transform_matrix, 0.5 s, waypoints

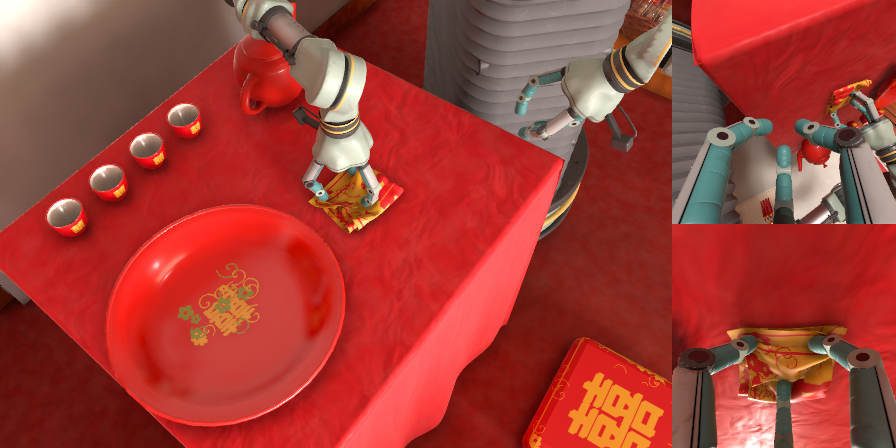R 478 -419 17, 2 1 -100, -22 98 1, 66, tips 0 -42 146, 35 20 146, -35 20 147. L 460 -120 104, -24 -58 -78, 87 -49 9, 30, tips 0 23 147, 20 -12 146, -20 -12 147. Camera 1092 -439 831, -55 -1 -83, 10 99 -7
right matrix: -0.976 -0.216 0.020 0.478 -0.216 0.976 0.011 -0.419 -0.022 0.007 -1.000 0.017; gripper: 0.066; thumb: 0.000 -0.042 0.146; index: 0.035 0.020 0.146; middle: -0.035 0.020 0.147
left matrix: 0.433 0.869 -0.240 0.460 0.655 -0.486 -0.579 -0.120 -0.619 0.094 -0.779 0.104; gripper: 0.030; thumb: 0.000 0.023 0.147; index: 0.020 -0.012 0.146; middle: -0.020 -0.012 0.147

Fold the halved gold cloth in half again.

right matrix: -0.976 -0.218 0.018 0.476 -0.218 0.976 0.015 -0.411 -0.021 0.010 -1.000 0.016; gripper: 0.092; thumb: 0.000 -0.056 0.147; index: 0.050 0.030 0.146; middle: -0.045 0.026 0.147
left thumb: 0.000 0.023 0.146
